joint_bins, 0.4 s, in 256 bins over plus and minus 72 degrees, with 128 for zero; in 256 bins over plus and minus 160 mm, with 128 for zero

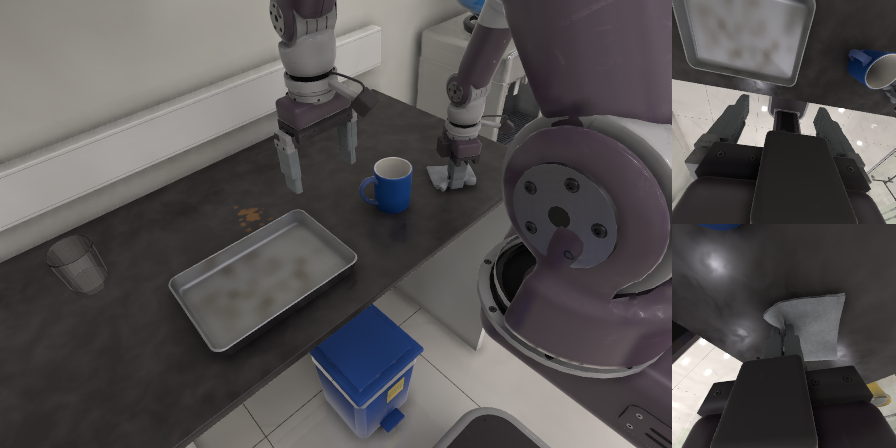R joints 6 52 50 59 -1 20 -64, 450 -230 15, -1 0 -100, 85 -52 -1, 8. L joints -9 30 17 101 0 32 9, 450 130 235, 0 0 -100, 0 -100 0, 94. Torso joints 878. Camera 11 433 609, 59 -43 -68, -64 -76 -7

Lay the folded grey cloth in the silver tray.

129 123 128 131 128 130 127 19 128 128 128 128 128 128 128 255 128
